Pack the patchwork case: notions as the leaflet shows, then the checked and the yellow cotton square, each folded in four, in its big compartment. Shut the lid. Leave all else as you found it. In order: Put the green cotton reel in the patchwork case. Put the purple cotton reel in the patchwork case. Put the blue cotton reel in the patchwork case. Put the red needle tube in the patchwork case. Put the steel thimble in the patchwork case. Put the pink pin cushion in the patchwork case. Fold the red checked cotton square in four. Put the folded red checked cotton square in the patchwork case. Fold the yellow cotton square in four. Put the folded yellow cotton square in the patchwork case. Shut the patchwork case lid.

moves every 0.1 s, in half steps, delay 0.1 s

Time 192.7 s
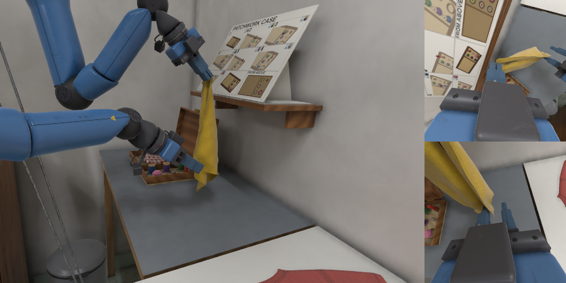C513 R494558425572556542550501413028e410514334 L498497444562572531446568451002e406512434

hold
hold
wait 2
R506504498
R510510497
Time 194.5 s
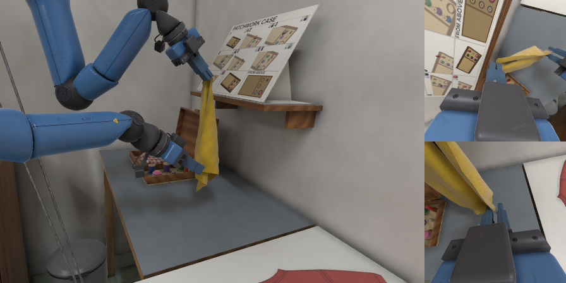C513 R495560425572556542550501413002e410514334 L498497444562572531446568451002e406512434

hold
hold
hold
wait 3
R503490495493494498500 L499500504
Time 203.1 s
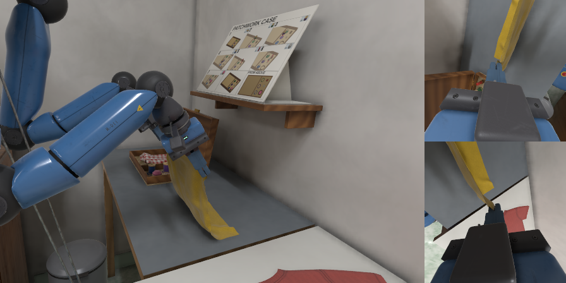C513 R496557399546585524583449521001e414545336 L465556455558581503430552451002e360540427

R431550464492500515500 L431550462497498518500
R436540466491500518500 L436540466495498518500
R452526476492500515500 L452526476497498516500
R470516485495500510500 L469516483498498513500
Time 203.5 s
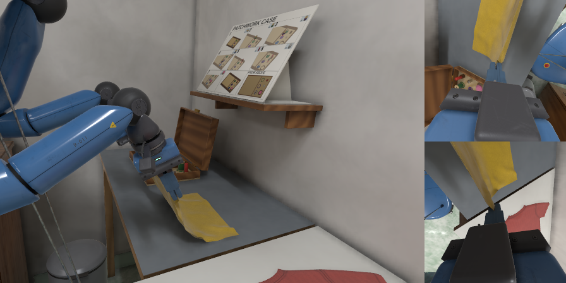C513 R481567391536591520588460524001e406545329 L450566447547588502425541448002e347535427

R485508492 L484508490
R497502497499500503500
R500500500
hold
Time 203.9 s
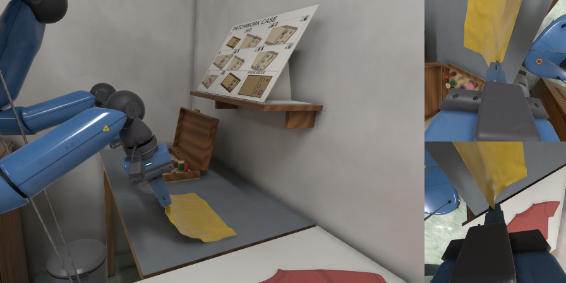C513 R478569389533593518590464524001e405545328 L447567445543590502424537447002e346535428

hold
hold
hold
R508510504496500508500 L508514504496500508500
R518524509492500515500 L518528509490500516500
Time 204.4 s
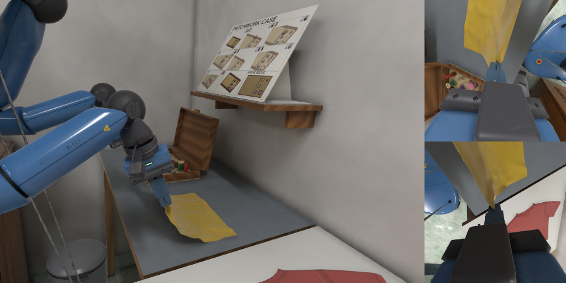C513 R478570390531594517591466525001e407545330 L448569445541591501423535447002e348536428

R531534517488498523500 L532540515486500521500
R541540522484500528500 L545546521483500526500
R551538527484500528500 L553540527483502526500
R559532531486500528500 L559534531485502524500
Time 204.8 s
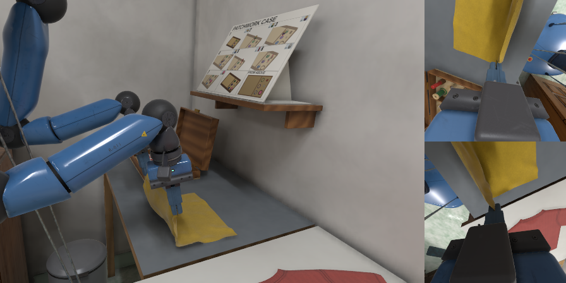C513 R487578394512599506595487528001e421544342 L457578450524596489418514444002e370543431

R559528533486500528500 L561530531486500521500
R557528532485500526500 L561526531488500521500
R554526529488500523500 L556526530491500518500
R549526526489500518500 L549526528492500515500
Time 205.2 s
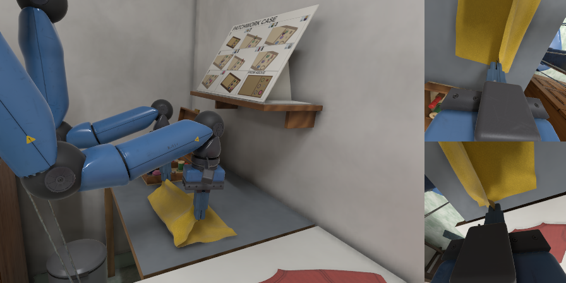C513 R500585402491600496596510528001e442535356 L470585457508598480417495444002e393545439

R543526522492500513500 L544524524492500513500
R538524519494500508500 L540522520494500513500
R536524520497500503500 L538524519494500513500
R536526520496500499500 L536526520493500511500
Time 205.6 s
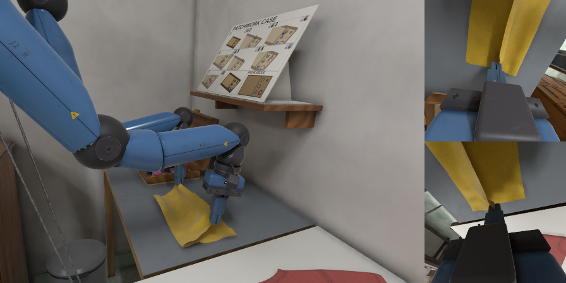C513 R509590407484598490594518527001e455525365 L480590462498596474418483445002e408542446

R536526520497500497500 L536526520493500511500
R533524519498500494500 L536524520496500512500
R525518513501500491500 L528518514497500509500
R518510509503500489500 L518510509497500505500
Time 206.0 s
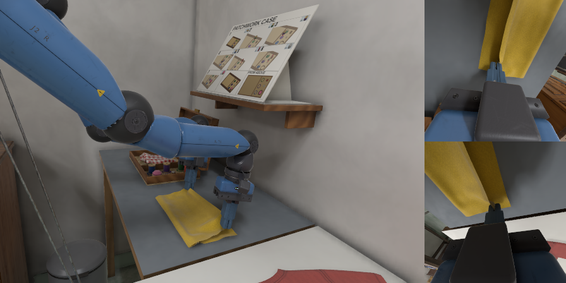C513 R517596410487599489595515527001e462516371 L487596466489595469420474446002e420538451

R508506504501500491500 L508504504
hold
hold
hold
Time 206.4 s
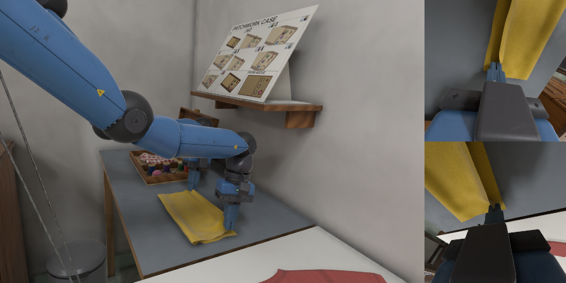C513 R518596411491599489596511527001e461516371 L488596466489594469420473446002e422537452

hold
R500500500500500500526 L500500500500500500526
hold
hold
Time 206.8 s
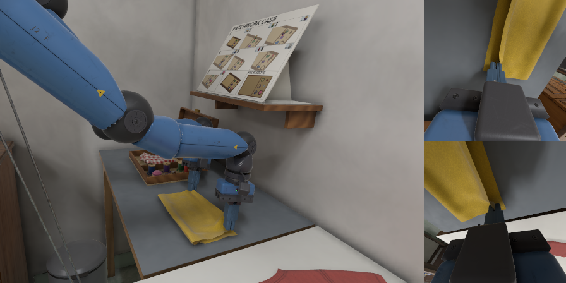C513 R518597411491599489596511527001e461517371 L488597467489594469420473446002e422537452

hold
hold
R500498500
R503496501 L503496501
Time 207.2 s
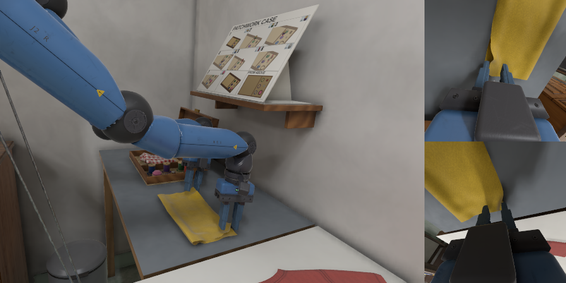C513 R518596411491599489596511527027e461517371 L488597467489594469420473446028e422537452

R518488505501502497500 L516486505500498500500
R533476504504506494500 L529476505502494499500
R528472482508516493500 L525476487507484496500
R517472456511526494500 L515480468513476494500
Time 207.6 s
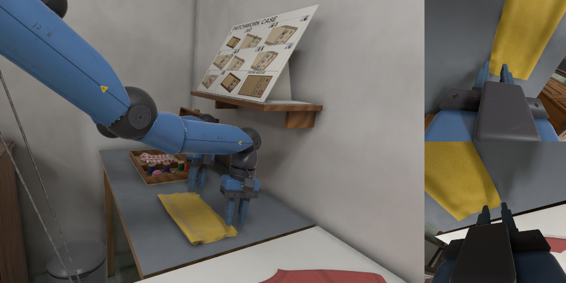C513 R523592410494600493597507521027e462517369 L493593466492595471424475440028e424536452

R510472440513530496500 L505480456516472492500
R509470438516532497500 L503476453516470491500
R509470438516534497500 L503478453516470491500
R510472440513532496500 L505480456514470491500
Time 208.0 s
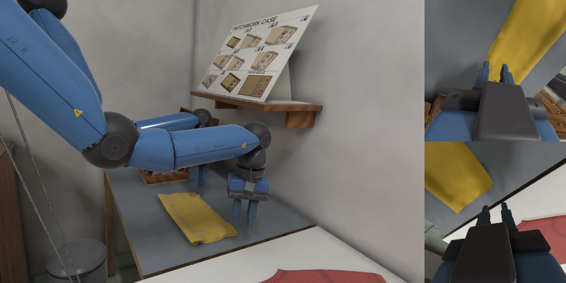C513 R526585397497600506600503497027e457527356 L494588456504598483438489422028e416540445

R510474440513532494500 L507480458514470491500
R512472439515532493500 L507480458514470491500
R512470439515532493500 L505480456514470491500
R511470437513532494500 L504480454514468491500
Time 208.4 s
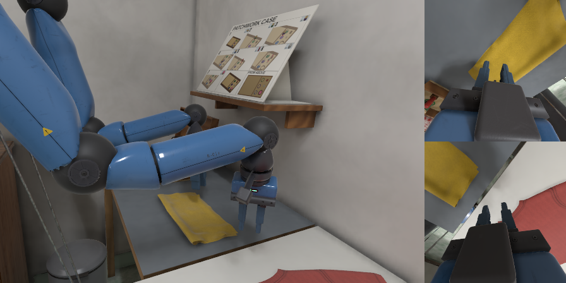C513 R528579384505598517596499473027e451533347 L496583447513599496458502409028e410542440

R513470437513534494500 L505486452513468494500
R514472439515532495500 L509490451510468497500
R513474443515530493500 L513496449504466501500
R513476449513528494500 L514500447501466502500
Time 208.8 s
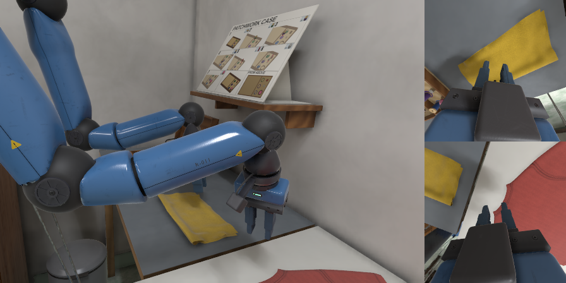C513 R531573370515596525586499450027e446536339 L497581435515599507482510402028e411542436

R509482463508520498500 L514506447497466505500
R503488478504512499500 L516512446494466506500
R503494489 L518514446492466507500
R503496495502502499500 L518512446492466507500
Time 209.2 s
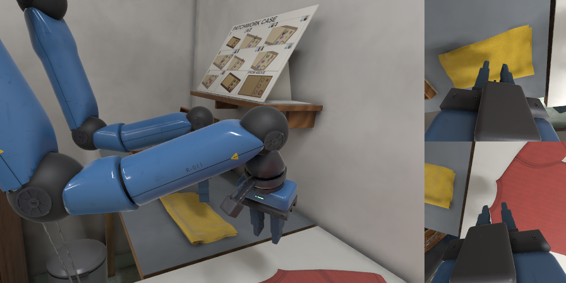C513 R532570364520594527581500441027e445537337 L501583423509599507509506401028e418540432

R501498497 L519512448491466505500
L518512446493466504500
L516512446494468506500
L515512451492470507500
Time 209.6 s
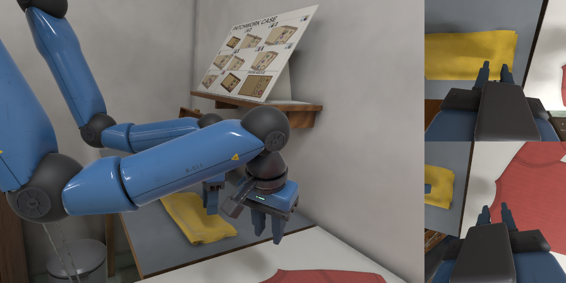C513 R533570364520594528580500440027e445537336 L505586411503600504534502406028e426536428

L513508462493476504500
L510504472494484502500
L506504485498490501500
L502502493
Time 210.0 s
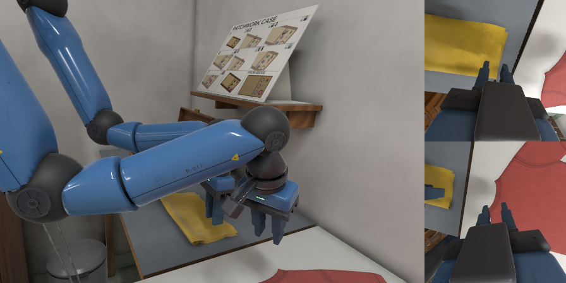C513 R533570364520594528580501440027e445537336 L508588405500600500547500412028e430534425

L499500498498498501500
hold
hold
hold
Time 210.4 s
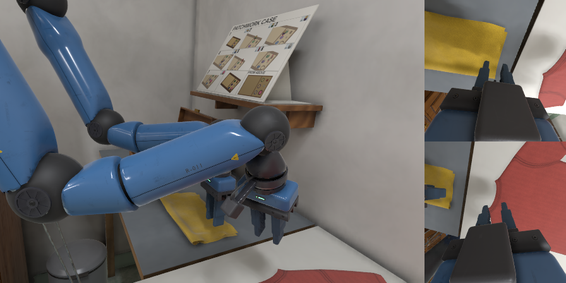C513 R533570364520594528580501440027e445537336 L508588405500600500548500412028e431533425

hold
L500518500503500501511
L498536501505500503500
L498542501
L501540502502500499500
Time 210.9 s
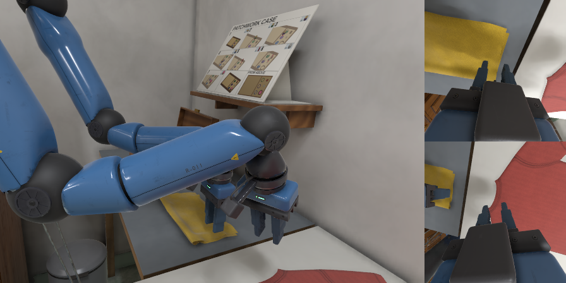C513 R533570364520594528580501440027e445537336 L507595405498600502548502412039e431533425

L501534502
L500526500
L499520498
L499514498
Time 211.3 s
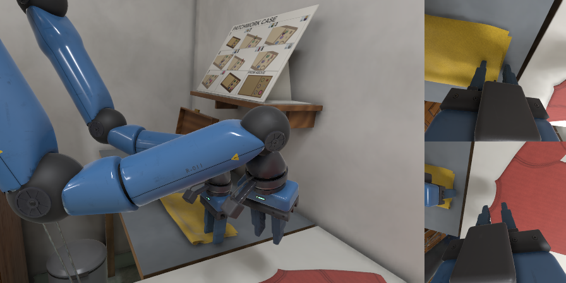C513 R533570364520594528580500440027e445537336 L508601405499600502548503412039e432533425

L498510501
hold
hold
L494510506501500502461
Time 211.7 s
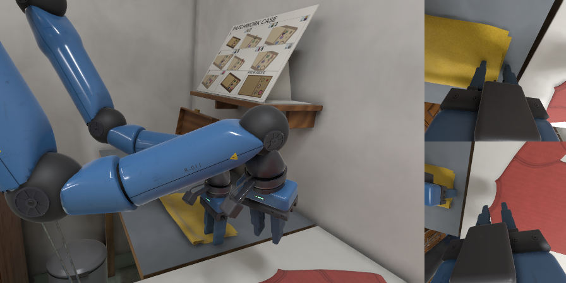C513 R532570364520594528580500440027e445537336 L508601405499600503548503412039e432532424

L492510513
L487510519
L486510521
L489510518
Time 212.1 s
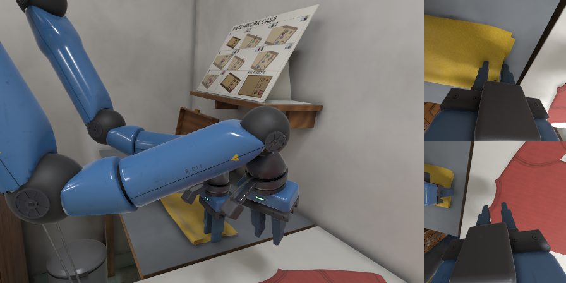C513 R533570364520594528580501440027e445537336 L506601408498600503548504412017e430534426

L493510511
L495510504498500501500
hold
hold
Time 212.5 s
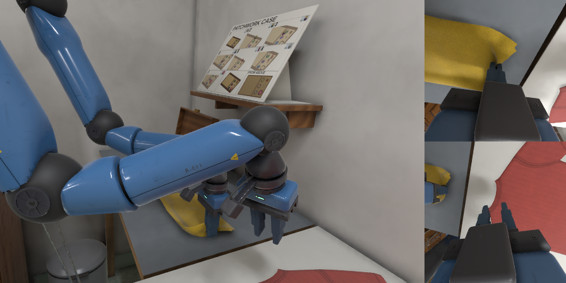C513 R533570364520594528580501440027e445537336 L506601409499600502548503412002e429534427

hold
L495510504
hold
hold
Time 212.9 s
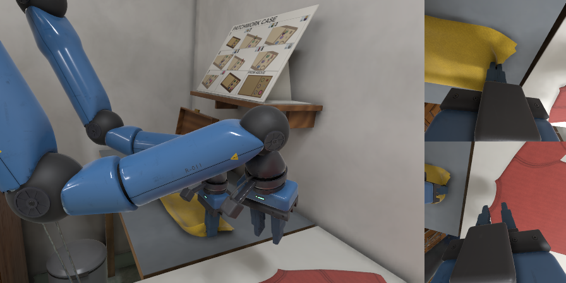C513 R533570364520594528580500440027e445537336 L506601409499600502548502412002e429534427

L495500504
L493486504500500500500
L494464508495500497500
L492448513487500494500
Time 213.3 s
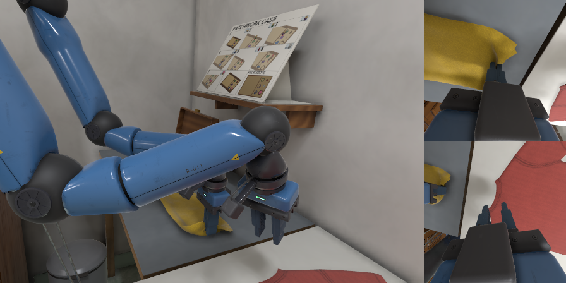C513 R533570364520594528580501440027e445537336 L505597410500600501548501412002e427536428

L485440524482500491500
L478438537480500490500
L476444548477500488500
L472454556475500489500
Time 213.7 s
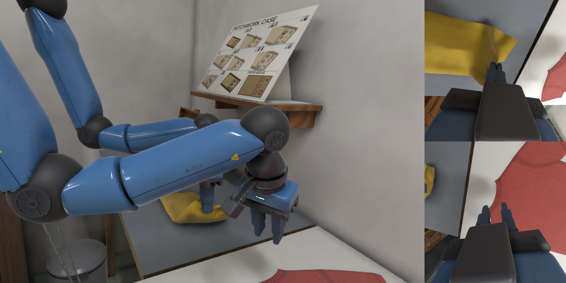C513 R533570364520594528580501440027e445537336 L501584417508599486547483413002e418540434

L467464559475500487500
L466474564475500487500
L465486566475500487500
L465500566475500487500
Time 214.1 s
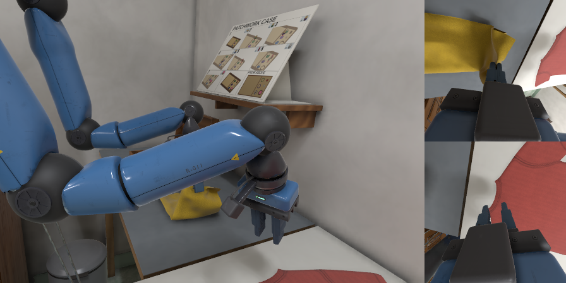C513 R533570364520594528580501440027e445537336 L493578431518593467544462419002e406543440

L466514564475500487500
L467524561477500487500
L469530559479500488500
L469534554480500490500
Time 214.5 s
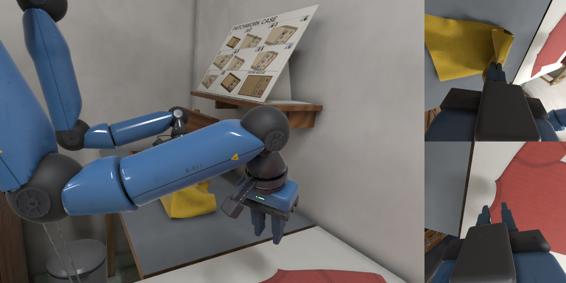C513 R533570364520594528580501440027e445537336 L486583445527583450539444427002e398544442

L473534547482500489500
L478534543484500490500
L480534540485500492500
L481534538487500494500
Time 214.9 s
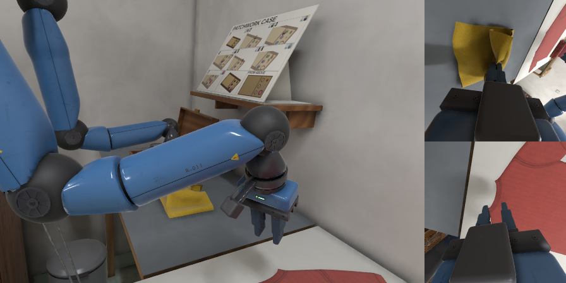C513 R533570364520594528580501440027e445537336 L481590455532573439534431436002e397544444

L484526528490500495500
L489518518492500496500
L494508508
hold
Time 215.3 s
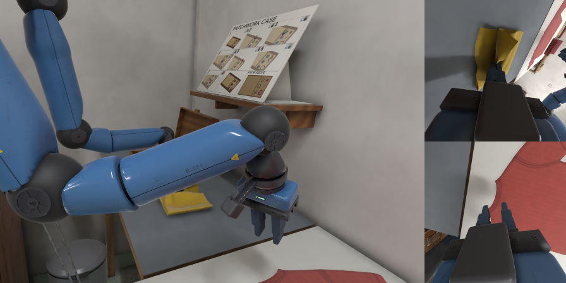C513 R533570364520594528580500440027e445537336 L478595460535568435532426440002e398544446

hold
hold
hold
L492502509492500496500
L486502515487500494500
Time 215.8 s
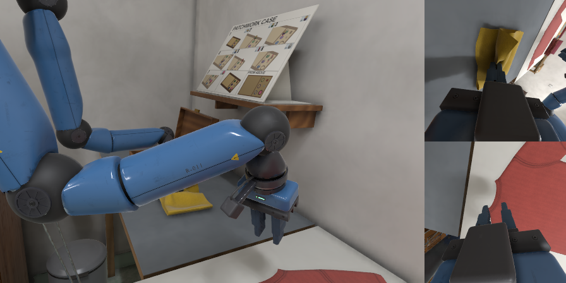C513 R533570364520594528580501440027e445537336 L478595460535567435532426441002e398544446

L486502515489500493500
L489502510492500494500
L493500504495500497500
hold
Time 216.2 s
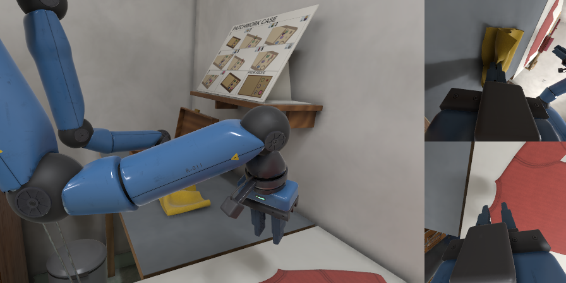C513 R533570364520594528580500440027e445537336 L475595463538560430528420447002e398544448

hold
hold
L505482490503500501500
L512466479508500504500
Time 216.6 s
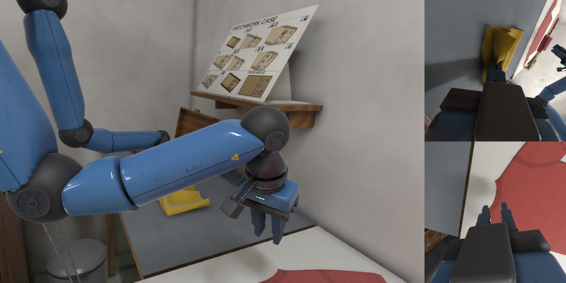C513 R533570364520594528580501440027e445537336 L476594462537561430529421446002e398544447

L517466469508500504500
L520478466506500504500
L512502479501500502500
L501522497495500497500
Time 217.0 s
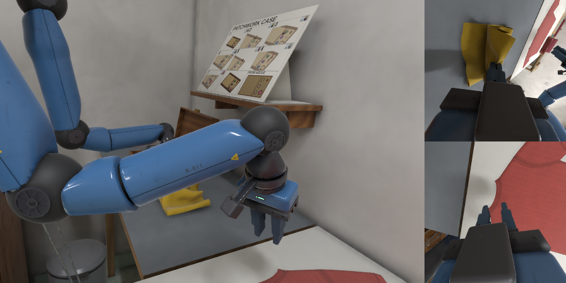C513 R533570364520594528580501440027e445537336 L479590456535565433531424443002e397544444

L496528508492500496500
L494524508494500496500
L496514506
hold
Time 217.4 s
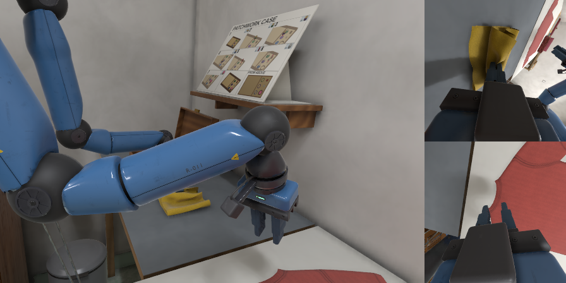C513 R533570364520594528580500440027e445537336 L478595457537561430529421446002e397544446

hold
hold
hold
hold
L504482492505500503500
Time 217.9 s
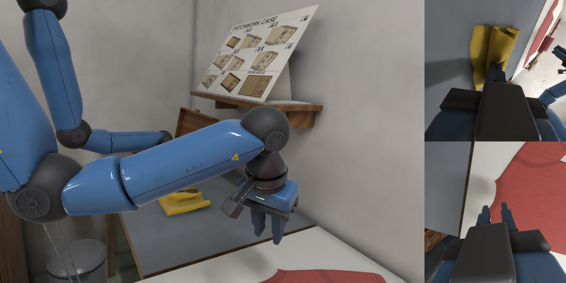C513 R533570364520594528580501440027e445537336 L478595457537562431529421446002e397544446

L508462487513500506500
L510452480518500509500
L514450472518500511500
L519452467521500512500
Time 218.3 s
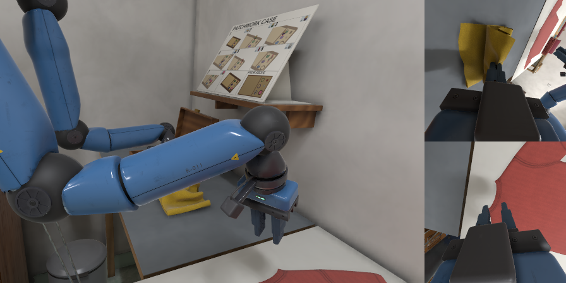C513 R533570364520594528580500440027e445537336 L480587454534571438533429438002e396545443

L523458461523502512500
L526466456523502512500
L526472451521500512500
L528474451521500512500
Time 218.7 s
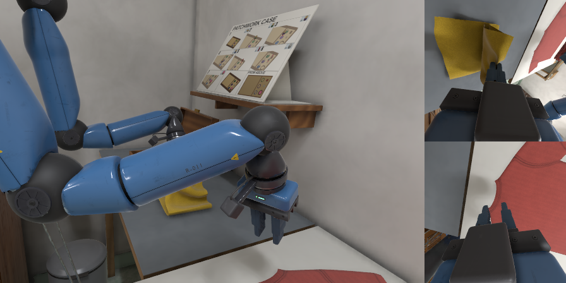C513 R533570364520594528580500440027e445537336 L485578445526583451539445426002e399544442

L526476451523500512500
L525476454520500510500
L521478462516500510500
L515484474511500507500
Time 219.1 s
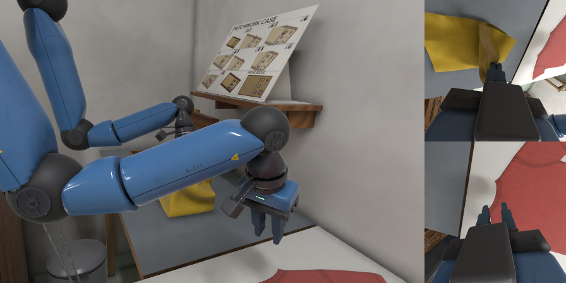C513 R533570364520594528580500440027e445537336 L491573434518592466543461419002e407543440

L508492487507500502500
L503498495
hold
hold
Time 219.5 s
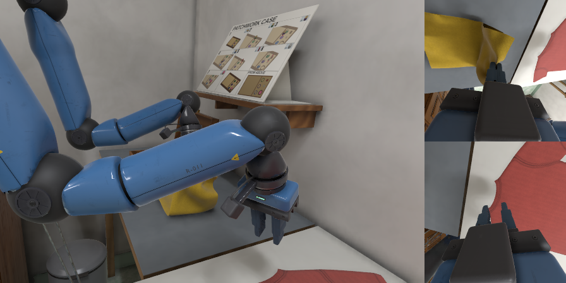C513 R533570364520594528580501440027e445537336 L493571431517594470544465417002e408543439

hold
hold
L498498501501500502500
hold
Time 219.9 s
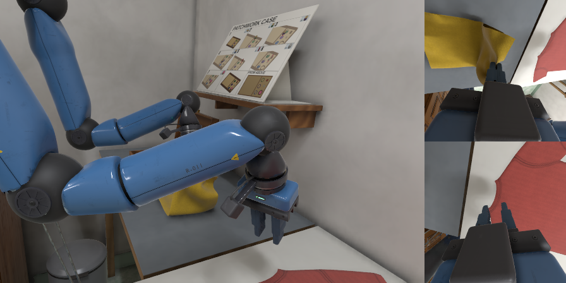C513 R533570364520594528580501440027e445537336 L493571431516594470544466417002e409543440

L500500500
hold
hold
L498502501499498492500
L497506503501494485500
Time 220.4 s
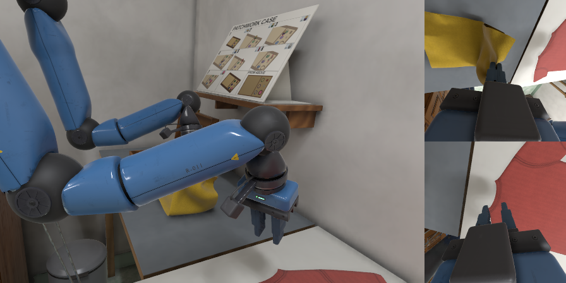C513 R533570364520594528580501440027e445537336 L493571431518594470544465418002e407543439

L494508506503490478500
L492510507503490472500
L487514513501490470500
L485516520496488470500
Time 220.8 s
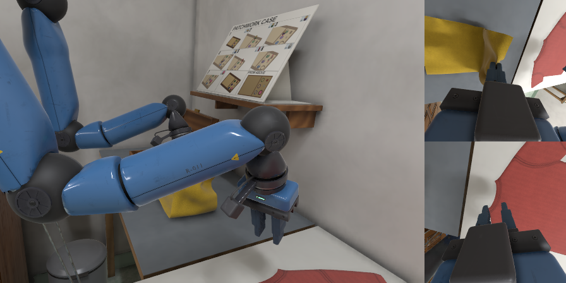C513 R533570364520594528580501440027e445537336 L491574433538588473543457420002e393545438

L481520532487490475500
L476526544481494479500
L474530549479496482500
L473530547480496483500
